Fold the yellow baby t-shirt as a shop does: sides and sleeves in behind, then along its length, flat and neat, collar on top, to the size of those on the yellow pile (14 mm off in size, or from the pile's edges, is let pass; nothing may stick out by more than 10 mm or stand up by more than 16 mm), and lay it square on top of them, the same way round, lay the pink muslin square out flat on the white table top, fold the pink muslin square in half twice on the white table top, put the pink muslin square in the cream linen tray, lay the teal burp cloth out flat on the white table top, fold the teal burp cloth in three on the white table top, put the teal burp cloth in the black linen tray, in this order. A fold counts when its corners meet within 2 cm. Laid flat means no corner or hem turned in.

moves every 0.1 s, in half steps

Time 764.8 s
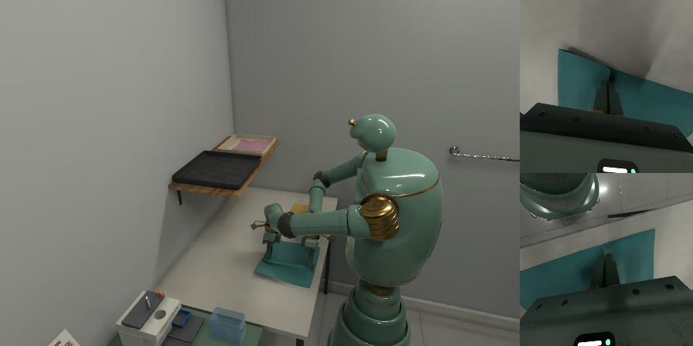C526 R548752528491594466472465411002e573690615 L502751542485594468529535589002e522672494

R499502502500500500509 L503498502498500499509
R501500503 L505500503
R502498504502500501507 L504500505500500500507
R503496507 L505498508
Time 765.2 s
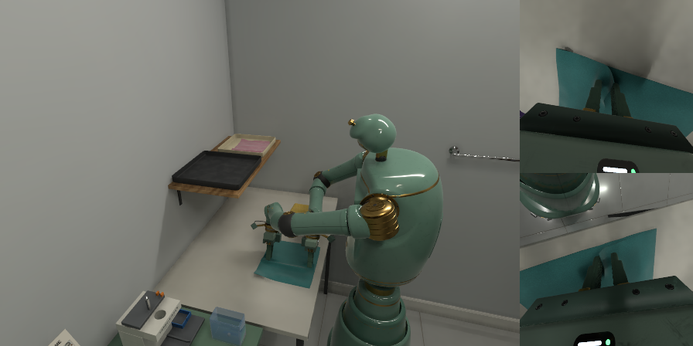C526 R548752529490594467472466410018e574690615 L503751543485593467529536589018e523672495

R503496509501500498507 L505496508503500499507
R503496509 L503494509
R505496508502500501507 L502494508500500500507
R503496507502500501500 L503496507500500500500
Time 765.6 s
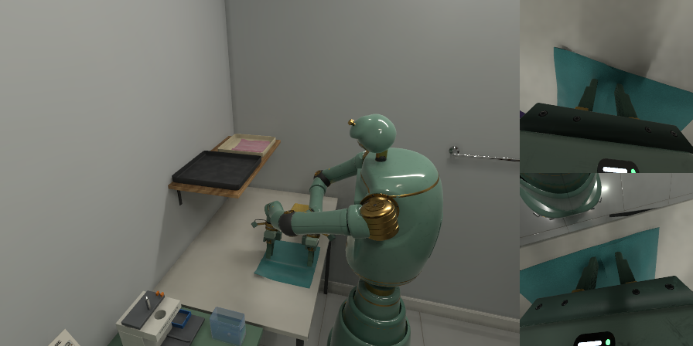C526 R548751531491594468472466410032e574689617 L503751545486594468529535589032e523672496

R503496507 L504498505503500499500
R502496504503500499500 L502498504
R501496503504500498504 L501496503506500499504
R501492503507500497500 L502490504507500497500
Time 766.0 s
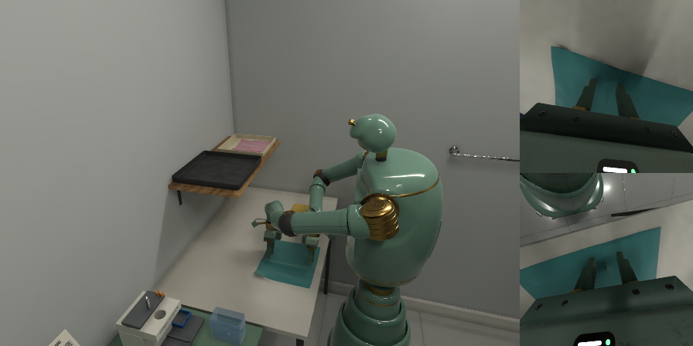C526 R549750532491595469472468410036e574688617 L504750546486595471529532590036e523672496

R502486504508500498500 L502484504507500497500
R504478505508500498500 L503476507508502498500
R503472507509500497500 L503472507508500498500
R503470507509500497500 L503470507509500497500
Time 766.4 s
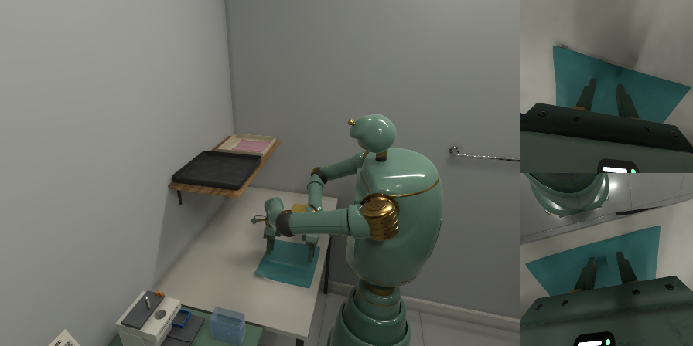C526 R549745533493597476471475408036e570684616 L505745547488597477530526592036e520669492

R503472507509500497500 L502472508509500497500
R505478508509500497500 L502478508509500497500
R505484510509500497504 L505486510509500497504
R505492515509500497500 L506492513509500497500
